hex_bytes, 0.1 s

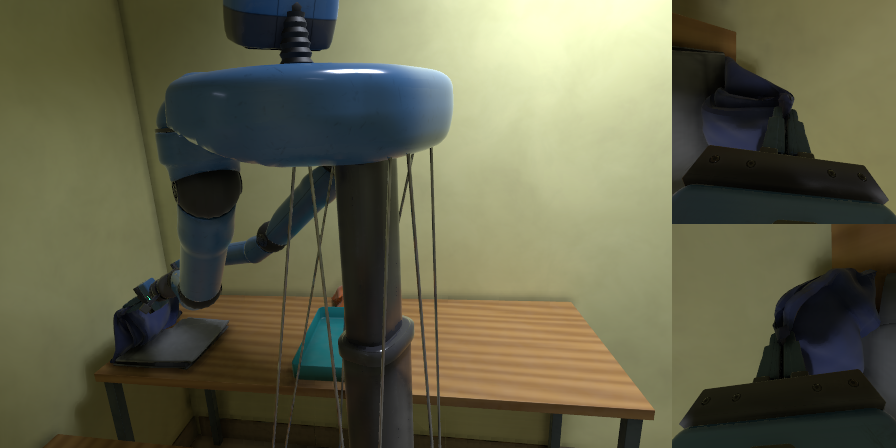R -666 553 1430, -89 44 16, 42 90 -12, 8. L -703 554 1234, -88 43 19, -43 -90 5, 7. Base. Camera 746, -2 25 97, 100 7 0

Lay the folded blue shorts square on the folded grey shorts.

80786E7E37D57E0804EF88107927EF83A801801F36800800800
